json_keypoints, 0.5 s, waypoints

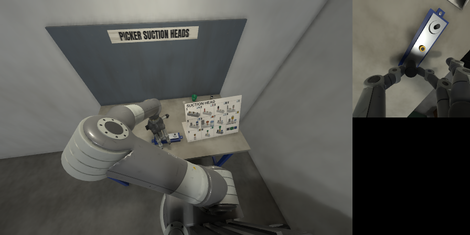R 452 224 90, 0 0 -100, -87 -49 1, 24, tips 0 -26 176, 30 95 176, 0 22 177, -30 94 177. Base. Head -7 52. Camera 15 148 818, 62 -8 -78, -12 -99 0
{"arm": {"points": [452.8, 224.3, 210.2, 471.7, 234.8, 90.1, 432.8, 213.2, 90.4], "thumb": [0.0, -25.8, 175.6], "index": [30.3, 95.0, 176.0], "middle": [0.0, 22.0, 177.3], "ring": [-30.3, 94.2, 176.6]}, "base": [0.0, 0.0, 0.000], "head": [-0.121, 0.899]}

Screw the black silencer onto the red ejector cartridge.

{"arm": {"points": [453.0, 224.5, 208.5, 467.7, 222.7, 88.5, 437.4, 226.3, 88.6], "thumb": [0.0, -16.1, 172.7], "index": [30.3, 94.7, 176.1], "middle": [0.0, 8.8, 173.3], "ring": [-30.3, 94.8, 176.2]}, "base": [0.0, 0.0, 0.001]}
